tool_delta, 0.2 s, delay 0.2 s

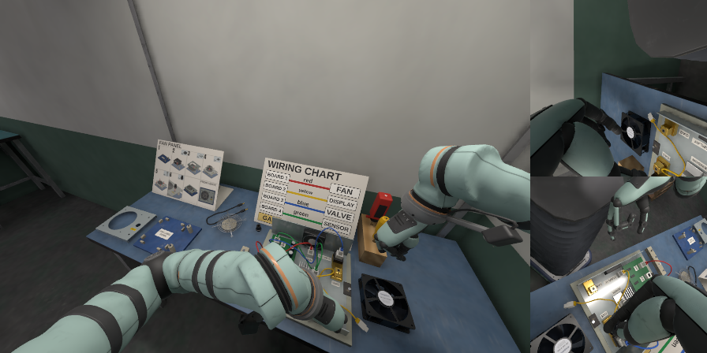R 275 343 207, 45 89 -5, -89 45 9, 0, tips 6 40 102, 15 35 103, 5 36 62. L 107 403 152, 15 81 57, -84 -21 51, 34, tips 13 -7 104, 13 -71 106, 5 -36 62. Base. Camera 644, 0 57 82, 100 0 0

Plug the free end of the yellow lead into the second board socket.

R500500500t506496502i499507502m500500500 L501472502503519471501t500500500i500500500m500500500 B500500500
